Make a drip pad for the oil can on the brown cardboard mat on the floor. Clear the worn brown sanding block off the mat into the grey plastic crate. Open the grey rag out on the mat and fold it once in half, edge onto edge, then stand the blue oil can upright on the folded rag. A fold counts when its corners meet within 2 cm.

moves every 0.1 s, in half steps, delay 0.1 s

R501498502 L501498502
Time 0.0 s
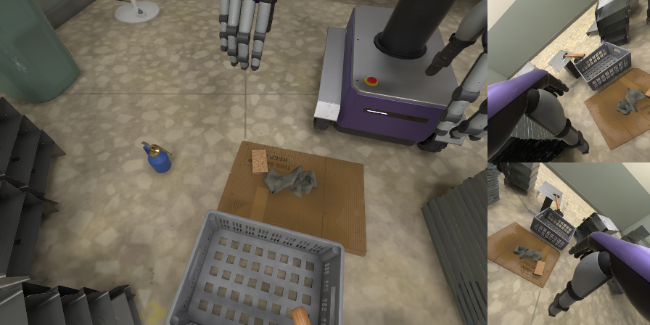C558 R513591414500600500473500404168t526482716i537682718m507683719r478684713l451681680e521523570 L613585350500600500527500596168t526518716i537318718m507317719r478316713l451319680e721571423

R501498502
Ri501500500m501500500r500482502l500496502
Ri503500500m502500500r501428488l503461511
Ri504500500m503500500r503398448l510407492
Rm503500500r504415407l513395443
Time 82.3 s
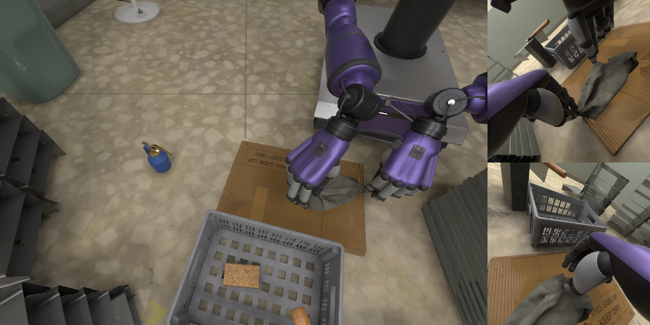C558 R559679330508599487417499444032t527552718i541611719m511612719r483570616l463568604e584584481 L620685340495600493551509586000t527431718i541412720m511413719r482425598l461427589e750559359

hold
hold
hold
R500498500
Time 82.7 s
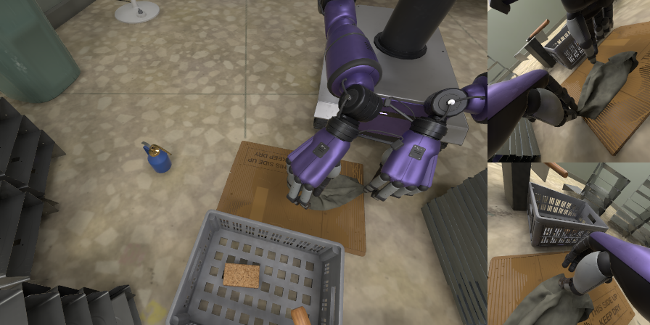C558 R560679330509599487418500443032t527552718i541611719m511612719r483570616l463568604e583584481 L620685340496600492551509586000t527431718i541412720m511413719r482425598l461427589e750560359

hold
hold
hold
hold
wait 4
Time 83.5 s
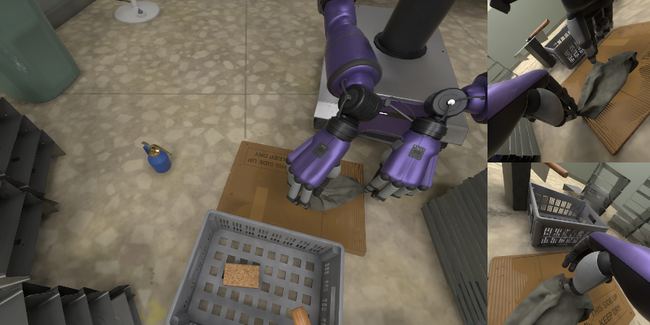C558 R560679330509599487418500443032t527552718i541611719m511612719r483570616l463568604e583584481 L620685340496600492551509586000t527431718i541412720m511413719r482425598l461427589e750560359

hold
hold
hold
hold
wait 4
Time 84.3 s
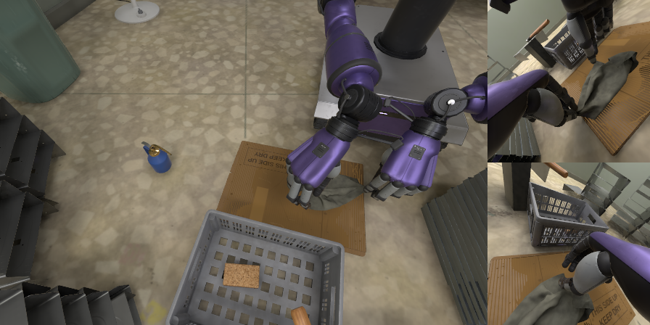C558 R560679330509599487418500443032t527552718i541611719m511612719r483570616l463568604e583584481 L620685340496600492551509586000t527431718i541412720m511413719r482425598l461427589e750560359

hold
hold
hold
hold
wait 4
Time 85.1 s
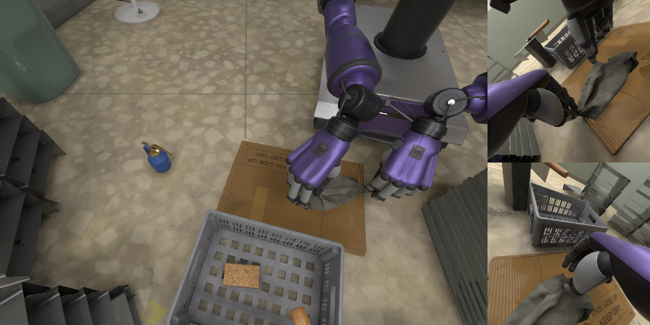C558 R560679330509599487418500443032t527552718i541611719m511612719r483570616l463568604e583584481 L620685340496600492551509586000t527431718i541412720m511413719r482425598l461427589e750560359

hold
hold
hold
hold
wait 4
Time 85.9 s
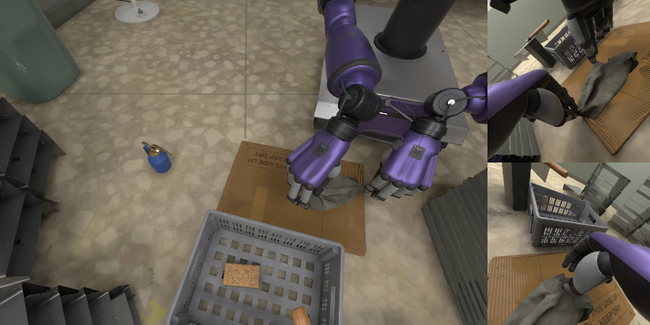C558 R560679330509599487418500443032t527552718i541611719m511612719r483570616l463568604e583584481 L620685340496600492551509586000t527431718i541412720m511413719r482425598l461427589e750560359

hold
hold
hold
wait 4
R500516500e473502485
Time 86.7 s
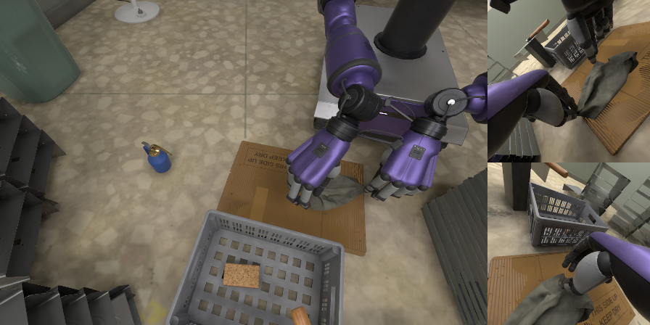C558 R560679330509599487418500443032t527552718i541611719m511612719r483570616l463568604e583584481 L620685340496600492551509586000t527431718i541412720m511413719r482425598l461427589e750560359

R500534500e451502482
R499546503499500498500e443502479
R500540500e446500477
R498534501e455498477
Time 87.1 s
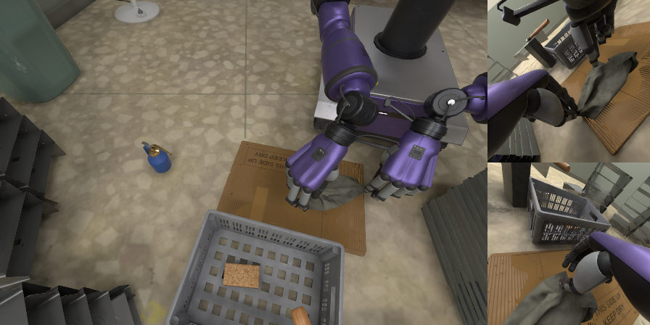C558 R560686330508599487417500444032t527552718i541611719m511612719r483570616l463568604e576584479 L620685340496600492551509586000t527431718i541412720m511413719r482425598l461427589e750560359

R499526503e465498478
R501514502
hold
R500498500m500500501
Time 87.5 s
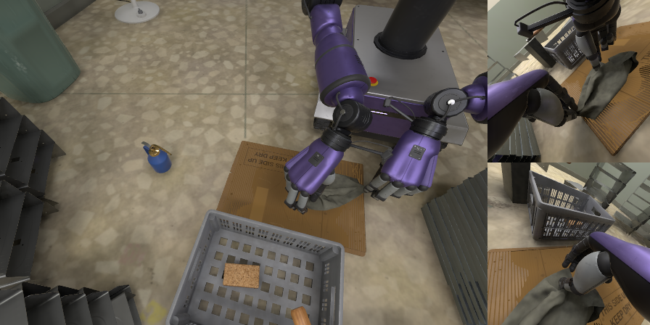C558 R560692330509599486417500444032t527552718i541611719m511611719r483570616l463568604e569584477 L620685340496600493551509586000t527431718i541412720m511413719r482425598l461427589e750559359

hold
hold
Rt500503500i500498500m500497500
Rt500505500i500496500m500495500
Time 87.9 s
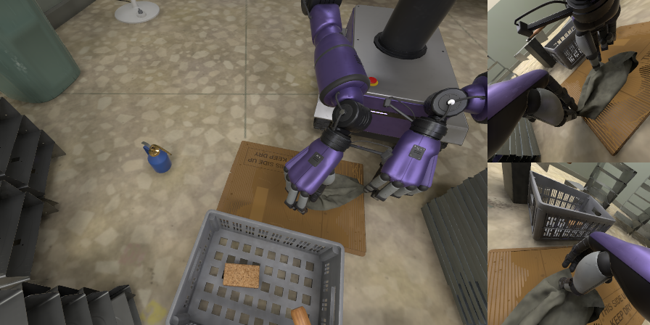C558 R560691329509599487418500443032t527553718i541611719m511610719r483570616l463568604e569584477 L620685340496600492551509586000t527431718i541412720m511413719r482425598l461427589e750559359

hold
Rt499504500i500496500m500495500
Rt499504500i500496500m500495500
Rt500504500i500496500
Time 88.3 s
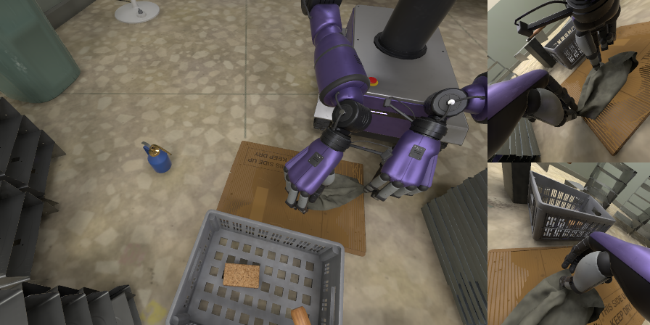C558 R560691329509599487418500443021t526558718i541606719m511605719r483570616l463568604e569584477 L620685340496600492551509586000t527431718i541412720m511413719r482425598l461427589e750559359

Rt500504500i500496500m500496500
Rt500504500i500496500m500496500
Rt500504500i500496500m500496500
Rt500504500i500496500m500496500
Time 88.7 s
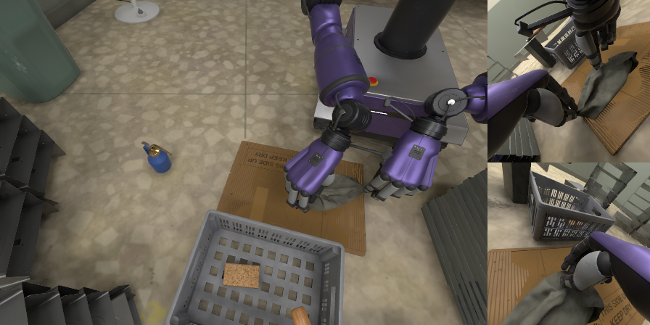C558 R560691329509599487418500443010t526563718i541601719m511599719r483570616l463568604e569584477 L620685340496600492551509586000t527431718i541412720m511413719r482425598l461427589e750559359

Rt500504500i500496500m500496500
Rt500504500i500496500m500496500
Rt500504500i500496500m500496500
Rt500504500i500495500m500496500
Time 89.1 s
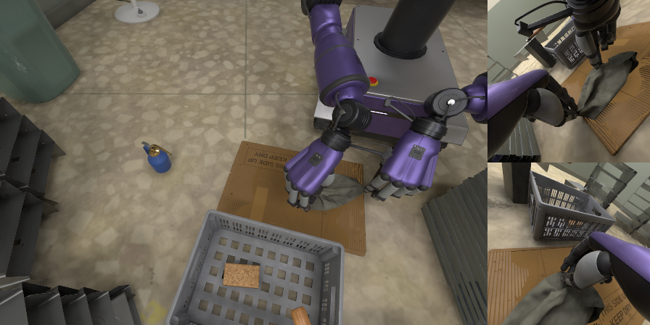C558 R560691329509599487418500443001t527568718i541596719m511594719r483570616l463568604e569584477 L620685340496600492551509586000t527431718i541412720m511413719r482425598l461427589e750559359

Rt500504500i500495500m500496500
Rt500504500i500495500m500496500
Rt500505500i500494500m500495500
Rt500502499i500497500m500499500
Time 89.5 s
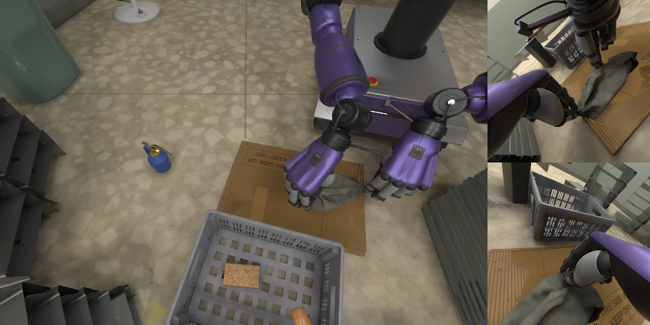C558 R560691329509599487418500443000t527570719i542592720m511591720r483570616l463568604e569584477 L620685340496600492551509586000t527431718i541412720m511413719r482425598l461427589e750559359

Rt501512496i498494497m499495497r500500498l501501499
Rt502523492i497489496m499490495r500500495l501501496
Rt503531489i496486494m499486493r500500495l501501495
Rr500500495l501501496
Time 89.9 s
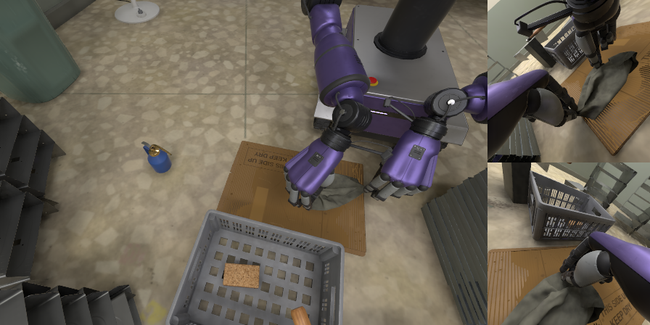C558 R560691329509599487418500443000t526571718i542589720m511591719r483570613l463569601e569584477 L620685340496600492551509586000t527431718i541412720m511413719r482425598l461427589e750559359

Rr500500495l501501496
Rr500501495l501501496
Rr500501495l500501496
Rr500501495l500501496
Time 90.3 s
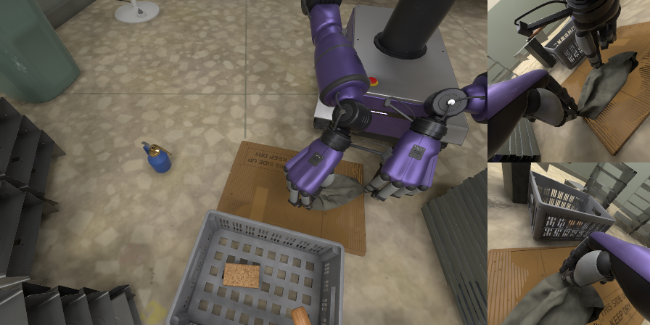C558 R560691330509599487418500443000t526572718i542588719m512591719r483570607l463570596e569584477 L620685340496600492551509586000t527431718i541412720m511413719r482425598l461427589e750559359

Rr500501495l500501496
Rr499501495l500501496
Rr499502496l500501497
Rl500502498
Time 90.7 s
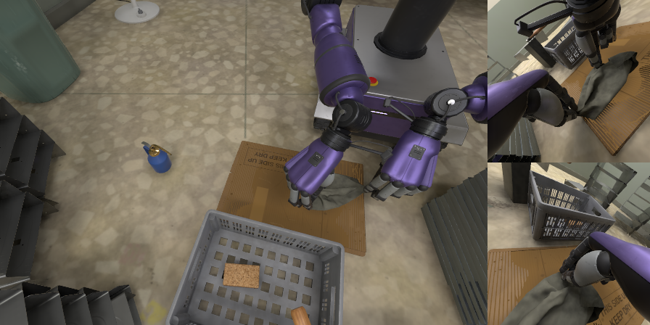C558 R560691330509599487418500443000t526572718i542588719m512591719r483571600l462572591e569584477 L620685340496600492551509586000t527431718i541412720m511413719r482425598l461427589e750559359

Rr500503498l500501499
hold
Rr499503499
hold
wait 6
